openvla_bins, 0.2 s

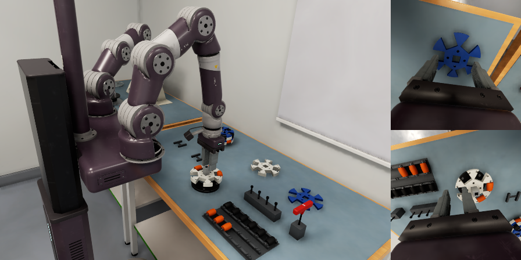R 50 126 1023, -5 91 42, -58 -36 73, 30. L -262 33 1422, -5 91 41, -57 -36 74, 80. Base. Camera 669, 4 -91 -41

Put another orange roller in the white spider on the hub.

140 146 93 128 128 128 81 128 128 128 128 128 128 216 128 128 128
